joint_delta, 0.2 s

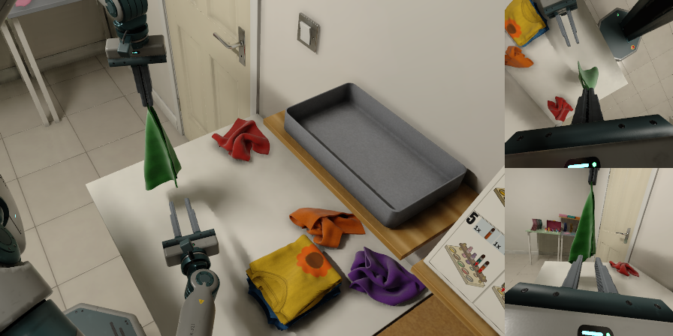R joints 23 53 -58 116 -29 21 -105, 476 -63 192, 26 97 -4, 97 -26 0, 30. L joints 125 30 -109 115 118 -78 143, 499 107 422, 0 0 -100, -91 41 0, 2. Torso joints 784. Base. Camera 241 -784 1115, 37 58 -73, 84 -54 0

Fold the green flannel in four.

L500500500500500500501498 B500500500
